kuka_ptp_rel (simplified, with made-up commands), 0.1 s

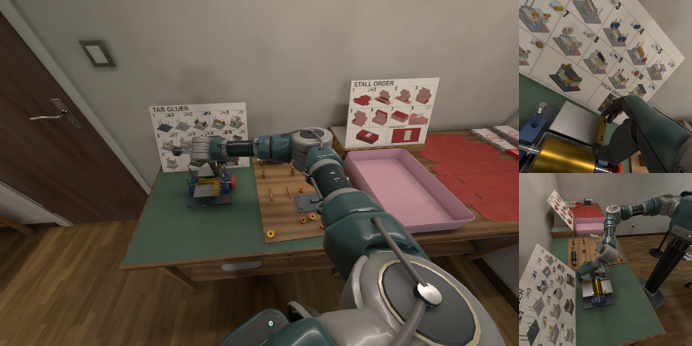R joints 78 32 -92 82 41 -80 91, 668 -155 84, 1 -4 -100, 83 -56 3, 49, tips 15 14 125, 24 79 126, 6 76 125, -10 41 61, -22 40 55. Torso joints 699. Base. Head -30 47. Camera 123 -43 620, 59 -34 -73, -50 -86 0

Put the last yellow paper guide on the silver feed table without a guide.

GRIP(55.4)
SET_thumb({thumb_x 0.0, thumb_y -1.9, thumb_z 0.0})
SET_index({index_x 0.0, index_y 2.5, index_z 0.0})
SET_middle({middle_x 0.0, middle_y 3.6, middle_z 0.0})
